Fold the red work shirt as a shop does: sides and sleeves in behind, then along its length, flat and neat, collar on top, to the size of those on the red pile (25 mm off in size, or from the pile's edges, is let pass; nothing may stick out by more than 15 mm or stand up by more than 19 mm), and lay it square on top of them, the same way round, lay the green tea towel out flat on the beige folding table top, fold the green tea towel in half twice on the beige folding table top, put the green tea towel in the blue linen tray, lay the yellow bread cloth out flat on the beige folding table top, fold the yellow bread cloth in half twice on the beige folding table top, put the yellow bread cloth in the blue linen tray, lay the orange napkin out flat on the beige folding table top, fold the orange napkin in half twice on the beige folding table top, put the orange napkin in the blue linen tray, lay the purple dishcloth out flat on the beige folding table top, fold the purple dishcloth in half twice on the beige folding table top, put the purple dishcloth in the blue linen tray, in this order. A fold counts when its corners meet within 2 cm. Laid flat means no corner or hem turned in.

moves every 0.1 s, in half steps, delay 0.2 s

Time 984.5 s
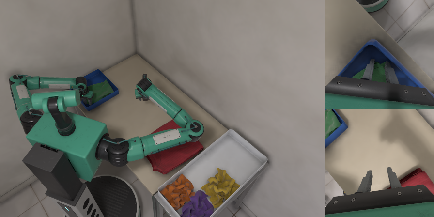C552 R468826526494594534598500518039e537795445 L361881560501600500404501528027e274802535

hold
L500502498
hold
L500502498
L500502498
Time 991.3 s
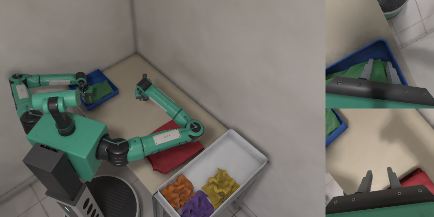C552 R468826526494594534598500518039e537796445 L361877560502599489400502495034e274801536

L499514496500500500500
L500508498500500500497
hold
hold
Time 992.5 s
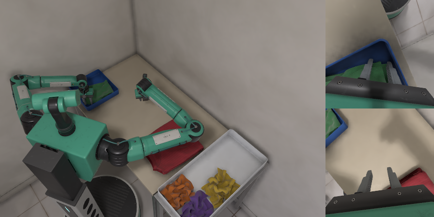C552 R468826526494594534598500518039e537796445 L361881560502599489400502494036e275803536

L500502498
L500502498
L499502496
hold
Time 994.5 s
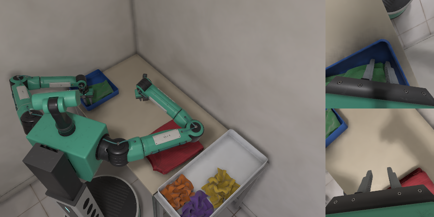C552 R468826526494594534598500518039e537796445 L362881560506599490400506495023e274803535

L504502499
L504500499500500498497
L504500497
L504502497502500498497
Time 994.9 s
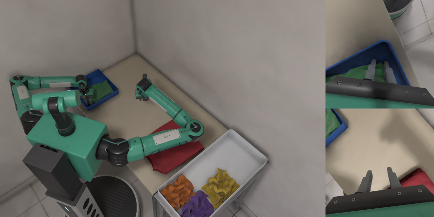C552 R468826526494594534598500518039e537796445 L363881560507599490400506495020e274804535

L504500497501500496500
L504500499499500496497
hold
hold
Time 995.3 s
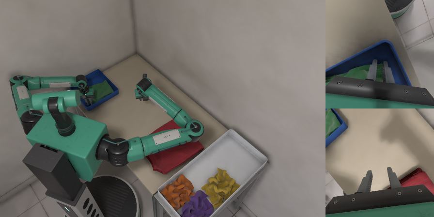C552 R468826526494594534598500518039e537796445 L364881560509599490400509495012e274804535

hold
L500496498
L499492496
L499484496500500500505
L500474498500500500503
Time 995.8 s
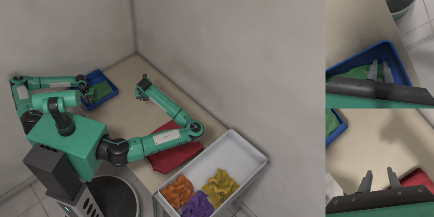C552 R468826526494594534598500518039e537796445 L364881560509599490401509495012e274804535

L502468498
L502466498
L500464498
L498462498500500500505
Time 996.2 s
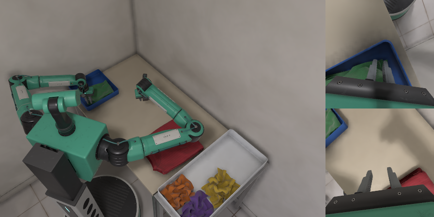C552 R468826526494594534598500518039e537796445 L364877560509599490401509495015e273802535

L500466498
L500470498
L500478500
L500486500
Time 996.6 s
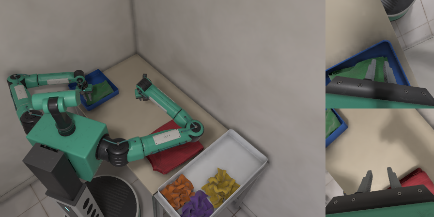C552 R468826526494594534598500518039e537796445 L364870560510599490401509495020e272800534

hold
hold
hold
R500500500498504500500 L502496498502498500500
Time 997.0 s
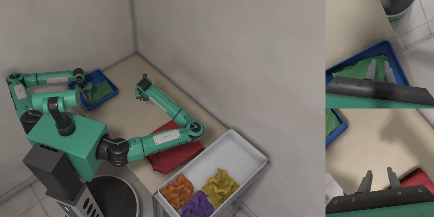C552 R468826526494594534598500518039e537796445 L364867560509599490401509495020e272799534

R502500502498508500500 L504492497502496502503
R503500506498516500500 L506488499502492502500
R506502511496522503500e492494517 L510484501502490502500e513488508
R506504515494530503500 L512478500503486504500
R508504517494534501500 L514474500503484504505
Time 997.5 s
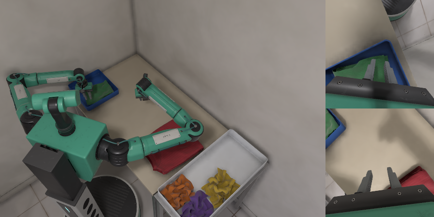C552 R469826526496594533599500511039e537796446 L365865560509599491401508492023e272798535

R508506517494536501500 L514476500503484504500
R508504517494536501500 L514474502503484504503
R508506517494536503500 L514474500503484506500
R508504517494536503500 L516474500505484505503
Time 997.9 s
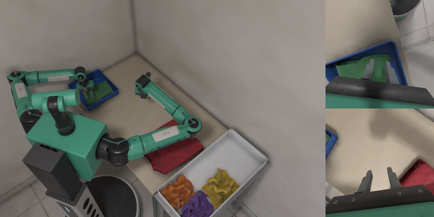C552 R470827530502596529599502488039e534795451 L368861561508599493402506481028e275796537

R508504517494536501500 L516474500505484503500
R509504519494536501500 L516474500503484504500
R509506519494536501500 L514474502503484504500
R508506517494534501500 L516474502503484506505
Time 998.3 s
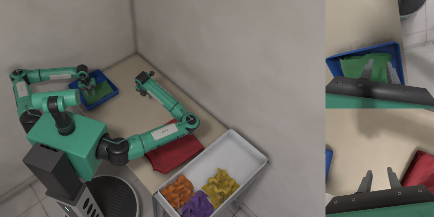C552 R472829534507597523593502463039e532795457 L371856561505600497405504470034e278794539

R508506517494534503500 L520478501503484506500
R509506519494536503500 L527482502503482504500
R509510521496536503500 L535484507502480502500
R507512521496536503500 L544486508502480502500
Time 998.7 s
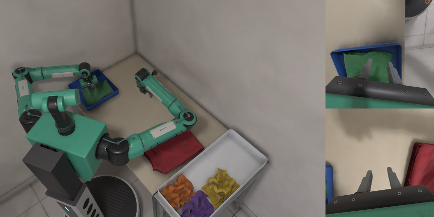C552 R474830539511598516580501440039e529796462 L375851562501600499409501459039e283792541

R509514521499536504500 L554490511502480502500
R509514521499536506500 L562494514500478500504
R509516523499536506500 L569496517500476500500
R509518523499534506500 L571498519500478500500e578496522
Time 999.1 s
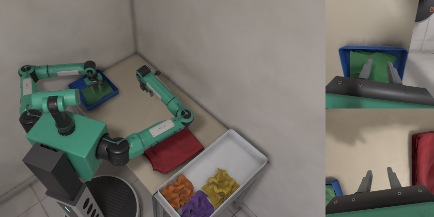C552 R476833544512599510561501421039e526797466 L383849564500600500416500446039e292791545

R507518523499534504500 L573498520502478500497
R509516523501536504500e486504518 L573498518502476500500
R509516523501536504500 L571498519500476500500
R509516525501536506500 L571498519500478500500
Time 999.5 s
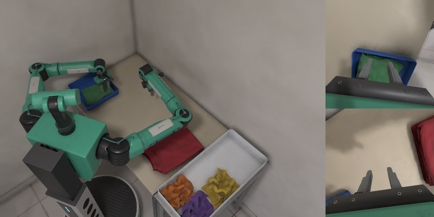C552 R478837549510599506539502408039e523799469 L398848568500600500426500433040e307791550

R507516525499536506500 L571496519502478498500
R509516523499536506500 L571498517502478498500
R507518523499536506500 L569498517502476500500
R509518523499536504500 L569498519502476500500
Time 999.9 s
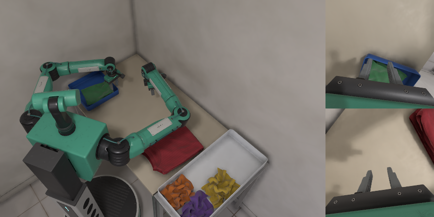C552 R480841555507600503513502401039e520801472 L414848573500600500438500421040e323791552

R509516523499536504500 L569498519502478500500
R507514523501534504500 L567498517500478500500
R505514522501530504500 L560498514500480500500
R504512518501526504500 L554498513502482498500
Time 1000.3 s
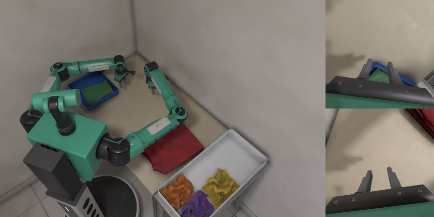C552 R482845560503600500487501401039e517803475 L429849577499600500453500412040e339791551

R502508512501520504500 L538498509502488498500
R501504506500512502500 L521496505502492500500
L508496501
hold
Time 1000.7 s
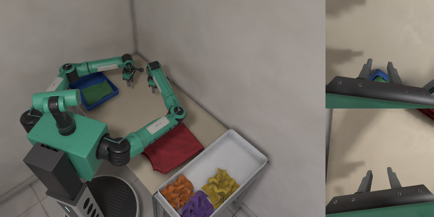C552 R483848564500600500468500405039e515805477 L440849580500600500464500407040e352791548

R498498498
hold
hold
hold
hold
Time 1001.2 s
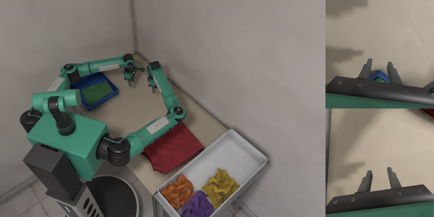C552 R484848565500600500466500406039e515805477 L442848580499600501466500406040e354791548

R496498499 L496498499
hold
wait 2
B499496497
B495484489
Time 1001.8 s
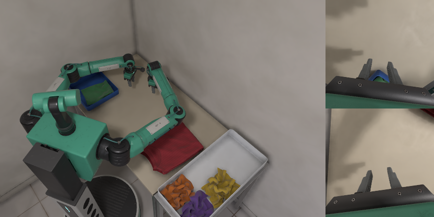C552 R483848565500600500466500406039e515805477 L441848580499600501466500406040e354791548

B490471480
B487466476
B489472480
B495485489
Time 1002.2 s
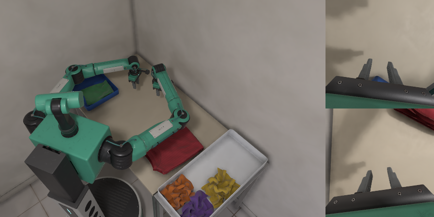C552 R498848553500600500462500408039e526805464 L457848571500600500461500408040e368791543

hold
B500500499
B499499499
B499497498
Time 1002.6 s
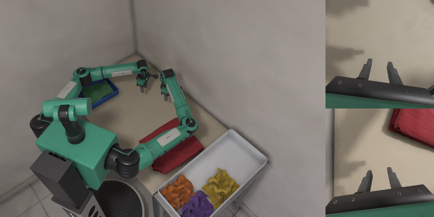C552 R503849549500600500460500408039e529805459 L462849568500600500460500409040e373791540

B498495497
B498494496
B498495496
B498494496
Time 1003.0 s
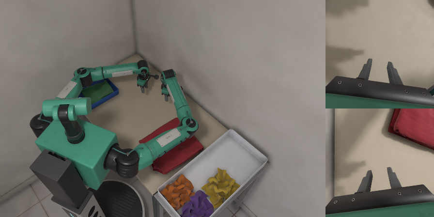C552 R507848545500600500459500409039e532805456 L467848564499600501459500409040e376791539

B498493495
B498492495
B497492494
B496491494
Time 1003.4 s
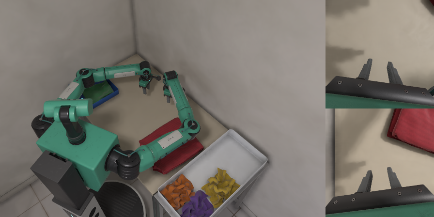C552 R510848543500600500458500409039e534805453 L470848562500600501457500409040e379791538

B497491493
B497490493
B497490493
B496490493
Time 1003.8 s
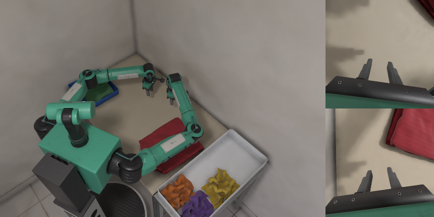C552 R516848537500600500456500410039e538805447 L476848557500600501456500410040e386791535

B496490492
B496489492
B496489492
L498498498 B496489493
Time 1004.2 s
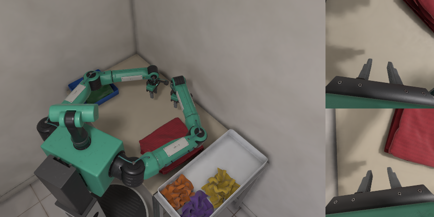C552 R522848532500600500454500411039e541805442 L482848552499600501454500411040e390791532

B497490493
B497490493
B497490493
B497490493
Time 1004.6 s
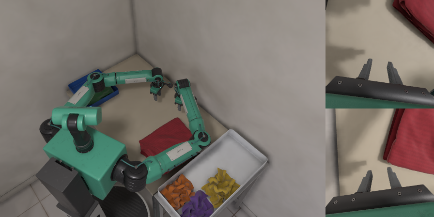C552 R528848525500600500452500412039e546805435 L489848547499600501452500412040e396791529

B497491493
B497492494
B497493495
B497493495
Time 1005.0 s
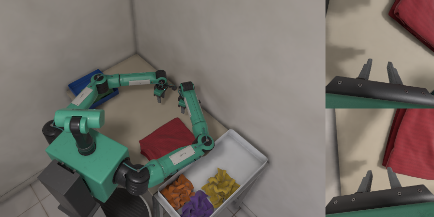C552 R534848519500600500451500413039e550805428 L495848542499600501450500413040e403791525

B498493495
B498494496
B498495497
B499496497
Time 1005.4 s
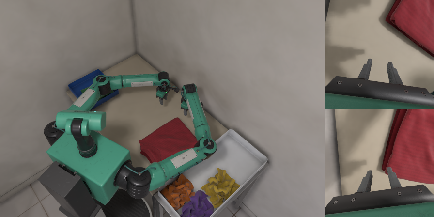C552 R538848515500600500449500414039e552805424 L499848538499600501449500414040e407791523

R496496499 B499497498
hold
B499499499
hold
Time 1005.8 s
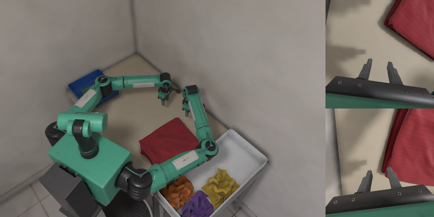C552 R539848514500600500449500414039e553805422 L501848537499600501448500414040e409791522

hold
hold
hold
hold
hold
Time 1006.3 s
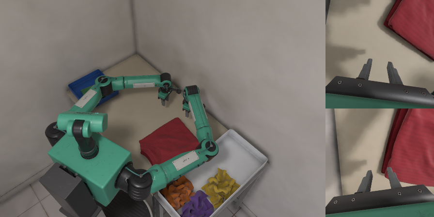C552 R540848513500600500449500414039e554805421 L501848537500600501448500414040e409791522

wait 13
B497498497
B488492489
B475483477
B463475467
B457472463
